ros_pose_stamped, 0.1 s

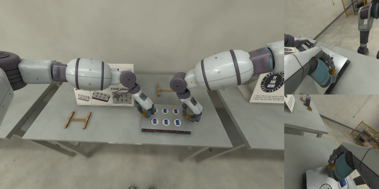R 484 -268 71, 1 -1 -100, -66 -75 0, 20, tips 22 38 153, 34 78 154, 9 77 154. L 489 5 71, 0 0 -100, 44 90 0, 19, tips 21 -38 152, 34 -79 154, 8 -77 154. Base. Head 3 50. Camera 144 2 662, 64 3 -77, 4 -100 0
right_pose: {position: {x: 0.4845, y: -0.2683, z: 0.0707}, orientation: {x: 0.935, y: -0.354, z: 0.004, w: 0.002}}
right_gripper: {position: 0.0196}
right_thumb: {thumb_x: 0.0218, thumb_y: 0.0378, thumb_z: 0.1527}
right_index: {index_x: 0.0338, index_y: 0.0783, index_z: 0.1542}
right_middle: {middle_x: 0.0088, middle_y: 0.0773, middle_z: 0.1539}
left_pose: {position: {x: 0.4886, y: 0.0051, z: 0.0706}, orientation: {x: 0.228, y: 0.974, z: -0.001, w: 0.002}}
left_gripper: {position: 0.0189}
left_thumb: {thumb_x: 0.0215, thumb_y: -0.0384, thumb_z: 0.1520}
left_index: {index_x: 0.0337, index_y: -0.0788, index_z: 0.1538}
left_middle: {middle_x: 0.0079, middle_y: -0.0766, middle_z: 0.1536}
base: {forward: 0.0000, left: 0.0000, turn_left: 0.000}
head: {pan: 0.045, tilt: 0.873}

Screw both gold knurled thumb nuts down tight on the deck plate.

right_pose: {position: {x: 0.4836, y: -0.2689, z: 0.0701}, orientation: {x: 0.842, y: -0.540, z: 0.001, w: -0.001}}
right_gripper: {position: 0.0045}
right_thumb: {thumb_x: 0.0229, thumb_y: 0.0560, thumb_z: 0.1472}
right_index: {index_x: 0.0319, index_y: 0.0683, index_z: 0.1513}
right_middle: {middle_x: 0.0084, middle_y: 0.0682, middle_z: 0.1503}
left_pose: {position: {x: 0.4882, y: 0.0058, z: 0.0707}, orientation: {x: 0.430, y: 0.903, z: 0.002, w: -0.001}}
left_gripper: {position: 0.0040}
left_thumb: {thumb_x: 0.0232, thumb_y: -0.0611, thumb_z: 0.1445}
left_index: {index_x: 0.0316, index_y: -0.0652, index_z: 0.1491}
left_middle: {middle_x: 0.0079, middle_y: -0.0646, middle_z: 0.1485}
base: {forward: 0.0000, left: -0.0001, turn_left: 0.000}
